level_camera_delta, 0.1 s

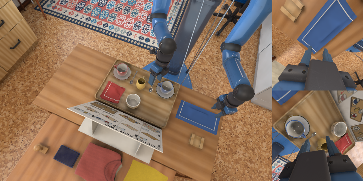R 161 793 431, -11 96 -27, -77 -25 -59, 56. L 499 831 269, -2 100 -7, -16 6 98, 40. Base. Camera 926, 6 91 42, 100 -7 0

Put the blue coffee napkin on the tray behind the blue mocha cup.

R459500518498511497535 L492503498501487500500 B500500500
